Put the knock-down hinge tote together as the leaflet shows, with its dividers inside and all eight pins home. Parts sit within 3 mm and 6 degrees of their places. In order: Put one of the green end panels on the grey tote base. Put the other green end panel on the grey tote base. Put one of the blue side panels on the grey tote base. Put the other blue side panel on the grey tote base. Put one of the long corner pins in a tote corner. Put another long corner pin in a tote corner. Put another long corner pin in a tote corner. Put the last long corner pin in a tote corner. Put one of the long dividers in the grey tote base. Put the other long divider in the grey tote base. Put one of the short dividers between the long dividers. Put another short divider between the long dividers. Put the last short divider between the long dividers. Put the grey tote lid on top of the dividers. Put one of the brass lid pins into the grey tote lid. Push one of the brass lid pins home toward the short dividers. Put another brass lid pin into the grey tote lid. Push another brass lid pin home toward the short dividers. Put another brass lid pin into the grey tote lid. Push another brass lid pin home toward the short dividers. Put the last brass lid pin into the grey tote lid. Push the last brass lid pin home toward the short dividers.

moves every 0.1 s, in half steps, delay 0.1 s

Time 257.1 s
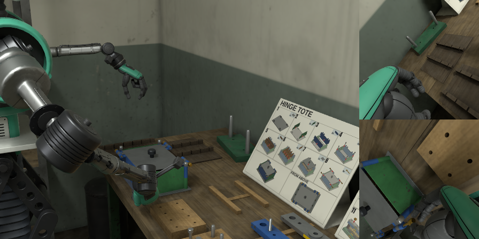C518 R466645556459503591532594512007t515536624i524558625m506558625r490540566l479539559e443572448 L448615694499600501400499501031t515476624i523430625m506430625r490460566l479461560e345565669

Rm500496501l500500501
Ri500497501
Rt500503500i500495500m500495500
Rt500504500
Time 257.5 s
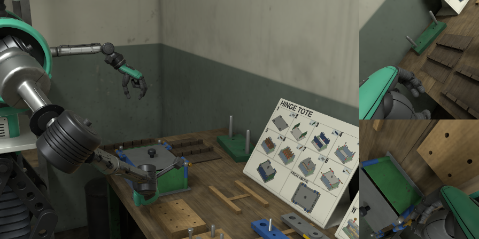C518 R466646556459503591532594512000t515539624i524554626m506554626r490540566l479539560e443573448 L448615694499600501400499501031t515476624i523430625m506430625r490460566l479461560e345565669

hold
R496500507t500503499i499497499m500498499r500500499l500500499
R493498514t501509497i498495498m500495498r500500497l500500497
R490498519t501514494i498492497m499493496l501500497
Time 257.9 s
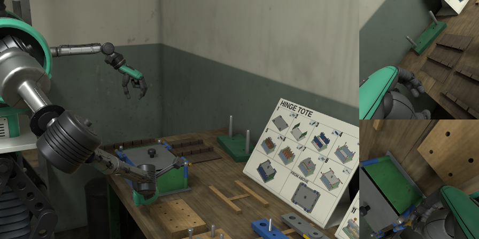C518 R465646556459503591532594512000t515541624i524551625m506551625r490540566l478539560e443573448 L448615694499600501400499501031t515476624i523430625m506430625r490460566l479461560e345565669

R490500519r500500497
R492500519t501509497i499494498m499495498r500500497l501501497
R494500516t501505499i499497499m500497499
R494500510t501506498i498497499r500500497l500500498
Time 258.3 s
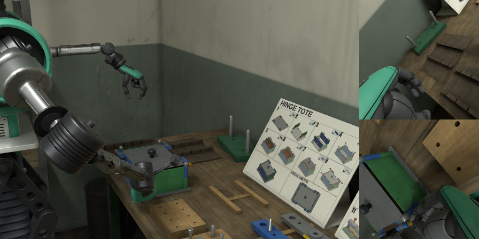C518 R464645560459503591532594512000t515543624i524549625m506549625r490540562l479540556e444574450 L448615694499600501400499501031t515476624i523430625m506430625r490460566l479461560e345565669

R499498502t501509497i498497499r500501498l500500498
R505500488t501506498i499497499l500501498
R510500477r499501499l500501499
R513500472t501507497i499497498
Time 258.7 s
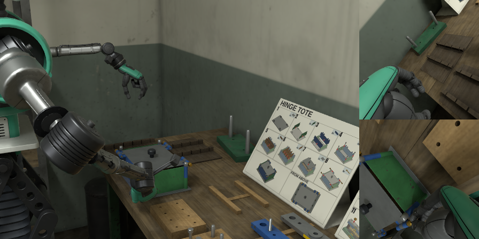C518 R464646559459503591532594512000t515542624i524550625m506549625r491541559l479541553e444574450 L448615694499600501400499501031t515476624i523430625m506430625r490460566l479461560e345565669

R512500474t501508497i499496498m500497498
R507500486t501510497m500496498
Rt501510496i499495498r500501499
R500498500t501511496i498494498m499495497r500501498l500500499
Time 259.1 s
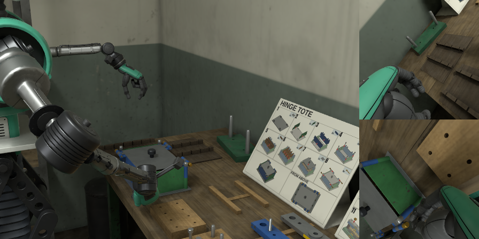C518 R466646555459503591532594512000t515543624i524550625m507550625r490542559l479541553e443573448 L448615694499600501400499501031t515476624i523430625m506430625r490460566l479461560e345565669

Rt501512496m499494497
R500496500t501512496r500501498l500501498
R499478498t501512495
R501454496m499495497
R505432488t500500499i500505500m500506500r500499501l501499501
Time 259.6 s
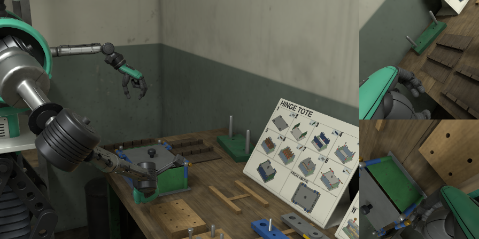C518 R466642555459503591532594511000t515544624i524550625m506549625r490543557l478542551e443572447 L448615694499600501400499501031t515476624i523430625m506430625r490460566l479461560e345565669

R509422479t500477502i502524502m501520501r500499504l501497503
R517424462t500463502i501537501m501538501r500498508l501498507
R522432449t500463501i500533500
R525446444i498520498m500522499l500500504
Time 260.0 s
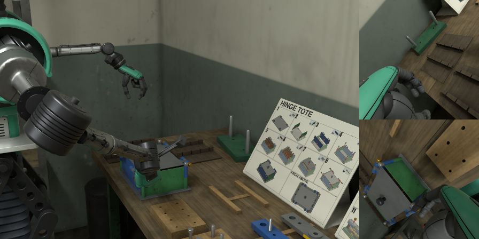C518 R469627549460503591532594511044t515518626i525578627m507577627r490541562l479539556e441561441 L448615694499600501400499501031t515476624i523430625m506430625r490460566l479461560e345565669

R524456448r500500502l500500502
R519468460
R511478472r500500501
R507490486
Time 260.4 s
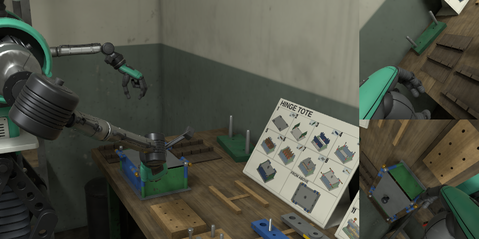C518 R473618539459503591532594511073t515503625i524591625m507591625r490540565l479539559e437552436 L448615694499600501400499501031t515476624i523430625m506430625r490460566l479461560e345565669

hold
hold
hold
hold
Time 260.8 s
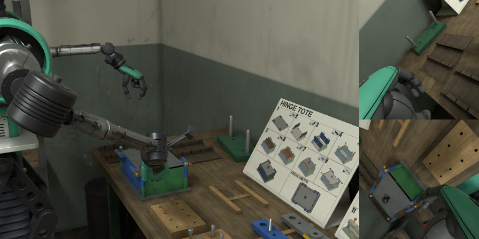C518 R473617538459503591532594512073t515503625i524591625m507591625r490540566l479539559e436550436 L448615694499600501400499501031t515476624i523430625m506430625r490460566l479461560e345565669

R500498500
hold
hold
hold
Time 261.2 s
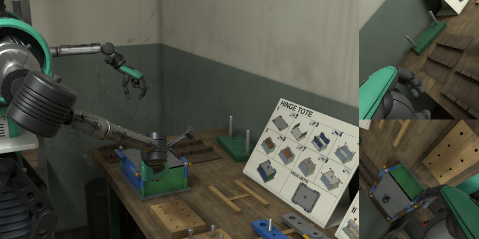C518 R473617538459503591532594512073t515503625i524591625m507591625r490540566l479539559e436550436 L448615694499600501400499501031t515476624i523430625m506430625r490460566l479461560e345565669

hold
hold
hold
hold
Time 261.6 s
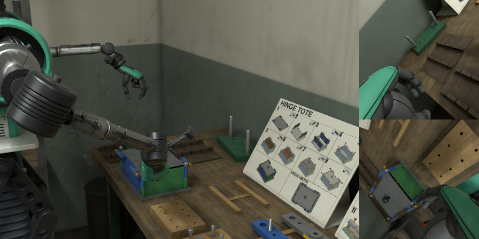C518 R473617538459503591532594512073t515503625i524591625m507591625r490540566l479539559e436550436 L448615694499600501400499501031t515476624i523430625m506430625r490460566l479461560e345565669

done
